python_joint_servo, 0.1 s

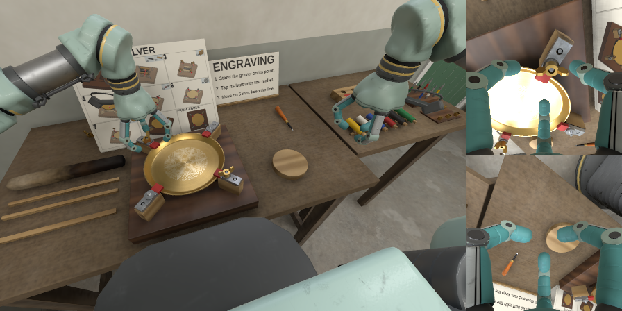R joints 101 80 -78 119 -130 140 74, 351 -421 963, 0 0 -100, -6 100 0, 36, tips 0 -26 132, 23 13 133, -22 13 132. L joints 94 21 -82 85 -130 123 35, 541 83 916, 0 0 -100, 97 23 0, 72, tips 0 45 147, 38 -22 146, -38 -22 146. Torso joints 255. Base. Head -17 49. Camera 100 -25 1287, 63 -19 -76, -30 -95 0
right.servo_j([1.764, 1.391, -1.359, 2.072, -2.276, 2.438, 1.298])
right.gripper.move(0.036)
right.move_thumb(0.000, -0.026, 0.132)
right.move_index(0.023, 0.013, 0.133)
right.move_middle(-0.022, 0.013, 0.132)
left.servo_j([1.641, 0.363, -1.438, 1.476, -2.265, 2.149, 0.607])
left.gripper.move(0.072)
left.move_thumb(0.000, 0.045, 0.147)
left.move_index(0.038, -0.022, 0.146)
left.move_middle(-0.038, -0.022, 0.146)
torso.move(0.255)
base.move(0.000, 0.000, 0.000)
head.move(-0.302, 0.851)

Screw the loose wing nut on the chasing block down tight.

right.servo_j([1.765, 1.391, -1.358, 2.074, -2.276, 2.440, 1.300])
left.servo_j([1.650, 0.370, -1.449, 1.428, -2.261, 2.135, 0.561])
left.move_thumb(0.000, 0.044, 0.147)
left.move_index(0.039, -0.022, 0.146)
head.move(-0.300, 0.851)
